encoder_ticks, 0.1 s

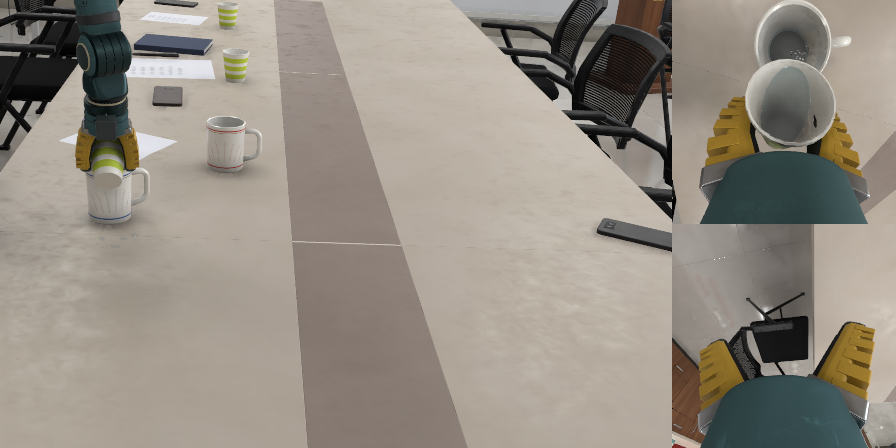R joints -41 47 -10 74 -10 71 37, 551 112 353, 0 0 -100, 0 100 0, 87. L joints 50 12 -21 139 -36 18 -27, 138 472 131, -15 -2 -99, -14 99 0, 52. Torso joints 106. Camera 1628 706 689, -91 10 -40, 8 99 7
1586,2580,1935,2892,1934,2855,2472,87,2617,2186,1811,3629,1642,2256,1738,52,106

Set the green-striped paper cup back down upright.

1586,2580,1935,2892,1934,2855,2472,87,2588,2198,1797,3619,1619,2286,1776,48,106
